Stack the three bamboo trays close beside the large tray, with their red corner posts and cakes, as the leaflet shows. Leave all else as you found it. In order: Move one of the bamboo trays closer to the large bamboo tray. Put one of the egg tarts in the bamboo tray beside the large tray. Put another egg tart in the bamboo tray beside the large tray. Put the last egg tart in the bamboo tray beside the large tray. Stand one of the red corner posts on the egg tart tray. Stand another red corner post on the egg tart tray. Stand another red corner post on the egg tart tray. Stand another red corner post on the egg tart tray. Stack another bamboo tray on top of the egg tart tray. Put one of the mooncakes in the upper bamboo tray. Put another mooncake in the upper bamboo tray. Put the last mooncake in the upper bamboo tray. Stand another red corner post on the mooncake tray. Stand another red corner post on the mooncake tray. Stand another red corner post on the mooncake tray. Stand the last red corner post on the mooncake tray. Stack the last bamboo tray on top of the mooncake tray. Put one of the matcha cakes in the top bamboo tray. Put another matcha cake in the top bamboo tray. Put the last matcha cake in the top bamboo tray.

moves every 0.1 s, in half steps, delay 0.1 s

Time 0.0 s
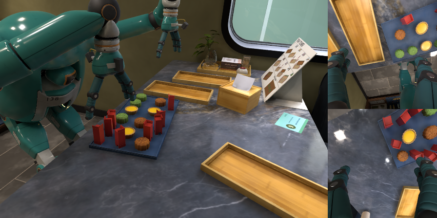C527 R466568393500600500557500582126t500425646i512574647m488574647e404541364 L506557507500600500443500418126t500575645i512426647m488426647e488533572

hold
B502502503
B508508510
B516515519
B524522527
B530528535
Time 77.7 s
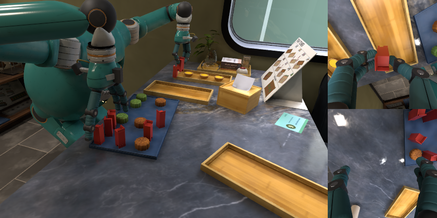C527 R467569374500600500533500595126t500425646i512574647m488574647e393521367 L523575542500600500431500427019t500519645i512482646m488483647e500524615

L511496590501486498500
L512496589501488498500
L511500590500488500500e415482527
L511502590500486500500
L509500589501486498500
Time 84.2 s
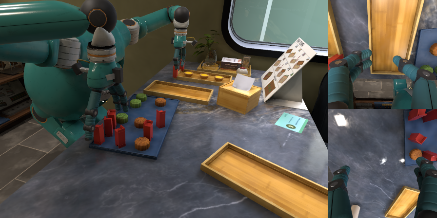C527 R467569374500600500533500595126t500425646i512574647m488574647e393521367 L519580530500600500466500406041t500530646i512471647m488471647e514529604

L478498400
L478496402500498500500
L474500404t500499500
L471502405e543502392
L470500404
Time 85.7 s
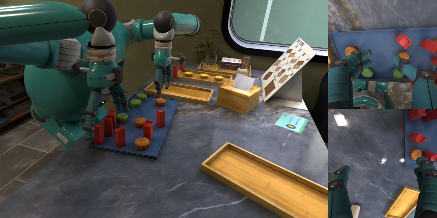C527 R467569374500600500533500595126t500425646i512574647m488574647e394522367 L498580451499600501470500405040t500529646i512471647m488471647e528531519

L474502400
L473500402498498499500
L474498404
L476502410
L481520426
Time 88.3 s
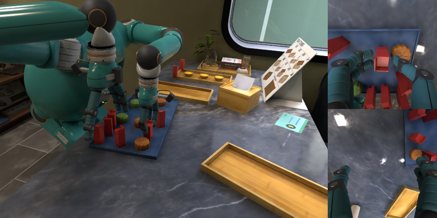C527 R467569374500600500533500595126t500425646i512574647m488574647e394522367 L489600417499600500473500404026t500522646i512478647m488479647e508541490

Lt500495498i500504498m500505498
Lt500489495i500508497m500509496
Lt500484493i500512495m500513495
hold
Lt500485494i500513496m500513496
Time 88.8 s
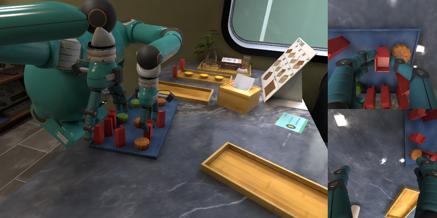C527 R467569374500600500533500595126t500425646i512574647m488574647e394522367 L489600417499600500473500404019t500519645i512482646m488482646e508541490

Li500512496
hold
hold
L498476499
L497446501
L499418502500498500500
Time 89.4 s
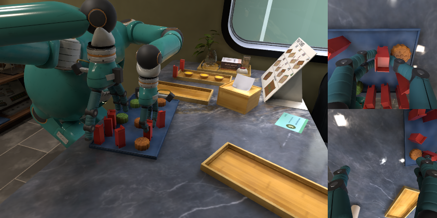C527 R467569374500600500533500595126t500425646i512574647m488574647e394522367 L489596417500600500473500404019t500519645i512482646m488482647e508538490

L500406504500496500500
L513412520500486500500
L524434537500476500500
L531462549500468500500
L533488555502464501500
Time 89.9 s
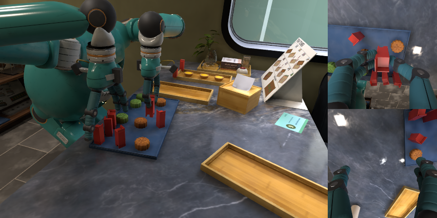C527 R467569374500600500533500595126t500425646i512574647m488574647e394522367 L493575423500600499486499401019t500519645i512482646m488482647e513527496

L533500559502462501500
L535502560500462500500
L537502561500462500500
L536500558502462501500
L536498558502460501500
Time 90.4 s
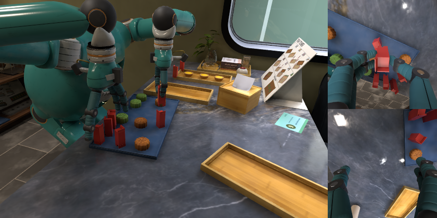C527 R467569374500600500533500595126t500425646i512574647m488574647e394522367 L502575439500600499521499402019t500519645i512482646m488482647e524528512

L535498560502462501500
L535500560502462501500
L535500560500462500500
L535500560500462500500
L536500558502462501500
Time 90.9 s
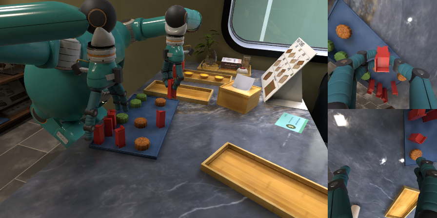C527 R467569374500600500533500595126t500425646i512574647m488574647e394522367 L511575455500600499555499416019t500519645i512482646m488482647e531527529

L536500558502462501500
L536502558502462501500
L535502560500462500500
L533502559501462498500e505492565
L533500559501462498500
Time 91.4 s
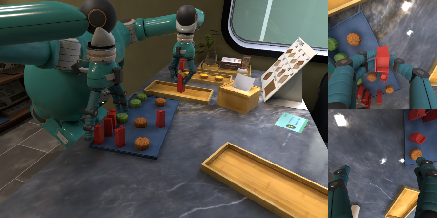C527 R467569374500600500533500595126t500425646i512574647m488574647e393521367 L521575472500600499581500441019t500519645i512482646m488482647e534527546

L533500559502462501500
L535502560502462501500
L537500561500462500500
L533500559500462500500
L531498558500462500500
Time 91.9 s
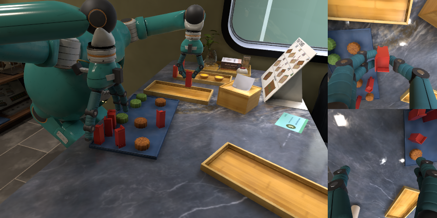C527 R467569374500600500533500595126t500425646i512574647m488574647e393521367 L530575488500600499597500474019t500519645i512482646m488482647e533527564

L533498559502462501500
L536500558502462501500
L538500559500462500500
L538498557500462500500
L543498553500462500500
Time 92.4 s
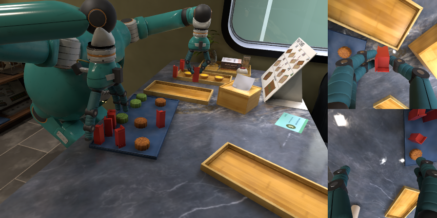C527 R467569374500600500533500595126t500425646i512574647m488574647e393521367 L540575504500600500599500510019t500519645i512482646m488482647e529527579

L547500548501462498500e485496535
L551500546501462498500
L553498542500462500500
L551500541500462500500
L551500541500462500500
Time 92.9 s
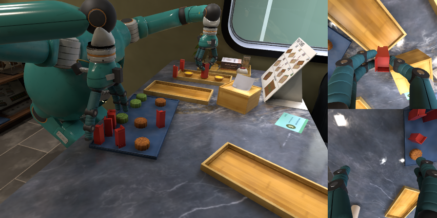C527 R467569374500600500533500595126t500425646i512574647m488574647e393521367 L553575517500600499589500545019t500519645i512482646m488482647e526527586

L553500542500462500500
L555500543501462498500
L555500543501462498500
L556500544498462499500
L554500545498462499500
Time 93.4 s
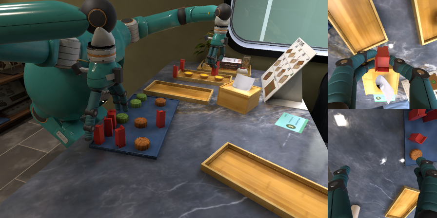C527 R467569374500600500533500595126t500425646i512574647m488574647e393521367 L568575528500600499568500574019t500519645i512482646m488482647e525528589

L551502546501462498500e496494503
L547502541501466498500
L544500533500470500500
L534500526500476500500
L522500518501482498500
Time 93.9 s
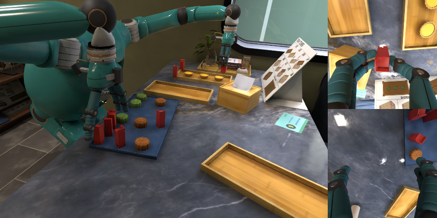C527 R467569374500600500533500595126t500425646i512574647m488574647e393521367 L581575539500600499541501591019t500519645i512482646m488482647e525528589

L511500510
hold
L500500500500500500500
hold
hold
B501505500
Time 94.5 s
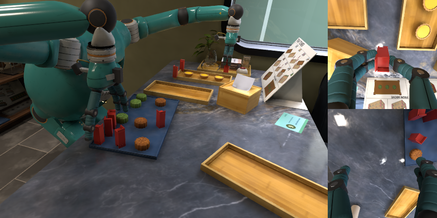C527 R467569374500600500533500595126t500425646i512574647m488574647e393521367 L583575541501600499535500594019t500519645i512482646m488482647e525528589

B504513500
B507521500
B508526500
B509528501
B508526501
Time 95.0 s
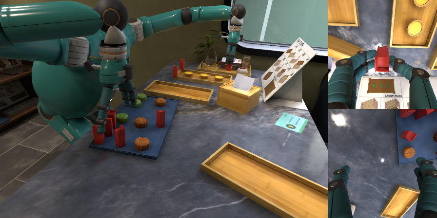C527 R474569384500600500533500595126t500425646i512574647m488574647e400521376 L590575551501600499535500594019t500519645i512482646m488482647e532528598

B506521500
B504514500
hold
L499498497
hold
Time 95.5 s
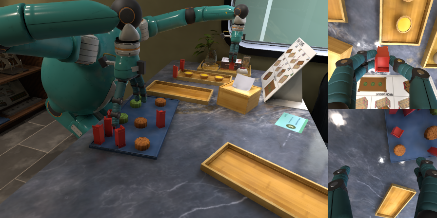C527 R478569389500600500532500595126t500425646i512574647m488574647e405521382 L594575556501600499535500594019t500519645i512482646m488482647e536528604

hold
hold
hold
hold
L500514500
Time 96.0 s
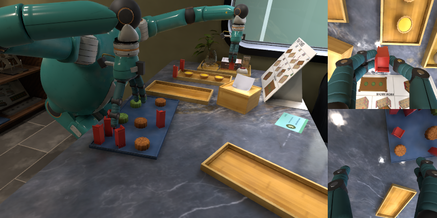C527 R478569389500600500532500595126t500425646i512574647m488574647e404521381 L593575556501600499535500594019t500519645i512482646m488482647e535528603

L502532501
L503548499
L504554497
L504560496
L502560496
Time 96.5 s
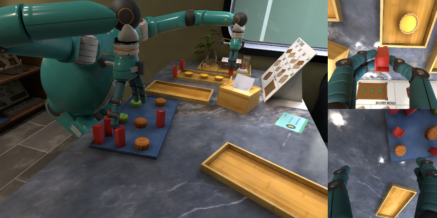C527 R478569389500600500532500595126t500425646i512574647m488574647e404521381 L594588556501600499535500594019t500519645i512482646m488482647e536532604

L498546499
L497530501498500499500
L499516502
hold
hold
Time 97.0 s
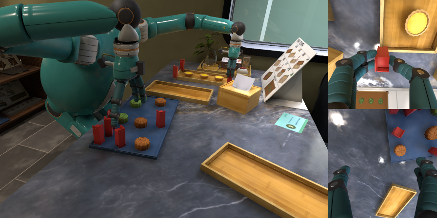C527 R478569389500600500532500595126t500425646i512574647m488574647e404521381 L594595556501600499535501594019t500519645i512482646m488482647e536535605

hold
L498502499
L498506499
L498510499
L500512500
L500512500
L500510500
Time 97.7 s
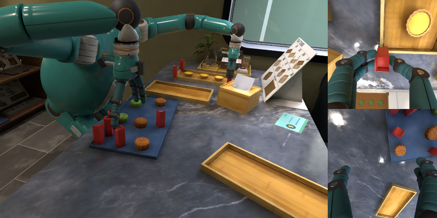C527 R478569389500600500532500595126t500425646i512574647m488574647e404521381 L594598556501600499535501594019t500519645i512482646m488482647e536536605

L500508500
L500506500
hold
hold
Lt500489496i500509497m500510496
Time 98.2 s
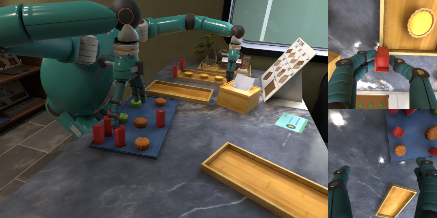C527 R478569389500600500532500595126t500425646i512574647m488574647e404521381 L594599556501600499535501594019t500519645i512482646m488482647e536536605

Lt500496499i500503499m500503499
Lt500501500i500499500m500499500
Lt500502500i500498500m500498500
Lt500503500i500497500m500497500
Lt500504500i500496500m500496500
Lt500509500i500492500m500491500
hold
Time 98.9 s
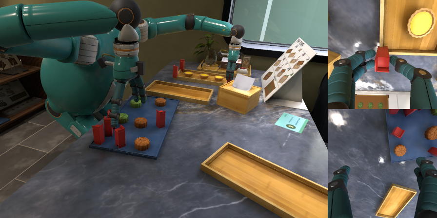C527 R478569389500600500532500595126t500425646i512574647m488574647e404521381 L594599556501600499535501594031t500525645i512477646m488477647e536536605

hold
Li500497500
hold
hold
L498478499
L499452497502500501500
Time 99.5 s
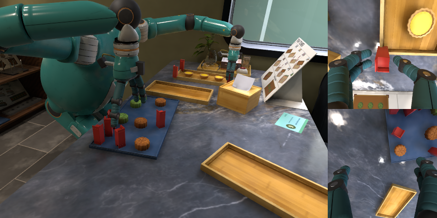C527 R478569389500600500532500595126t500425646i512574647m488574647e404521381 L594598556501600499535501594042t500530645i512471646m488471647e536536605

L495426493502502501500
L487418487502508501500
L471434472502518501500
L455460455501526503500e499478493
L446482446501532503500
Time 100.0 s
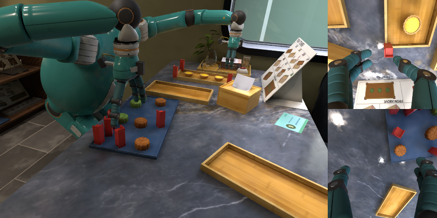C527 R478569389500600500533500595126t500425646i512574647m488574647e404521382 L588580549500600500546500589042t500530645i512471646m488471647e536529603

L445494445500534500500
L445502448500532500500
L445502448500532500500
L445500445499532502500
L445500444499532502500t500499500m500501500
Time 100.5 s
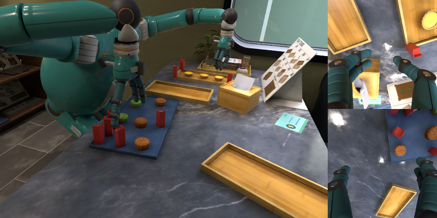C527 R478569389500600500532500595126t500425646i512574647m488574647e404521381 L573580535501600500571500570042t500530645i512471646m488471647e537529600

L447500445500534500500
L448500447500534500500
L448498447499532502500e511494470
L446498446499532502500
L445500445500532500500
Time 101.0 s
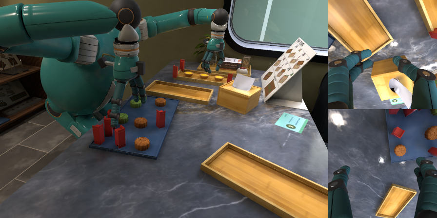C527 R478569389500600500532500595126t500425646i512574647m488574647e404521381 L558580520500600500589500545041t500529645i512471646m488472647e540528592

L445500445500532500500
L448500443499534502500
L450500439499534502500
L453500438500532500500m500499500
L458500437500532500500e508494439
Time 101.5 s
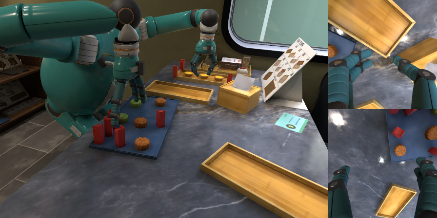C527 R478569389500600500532500595126t500425646i512574647m488574647e404521381 L544580504500600500599500515041t500529645i512471646m488472647e544529578

L458502437500532500500
L454502435500532500500m500501500
L456500436500534500500i500501500m500501500
L458500437499534502500
L456502436497532501500
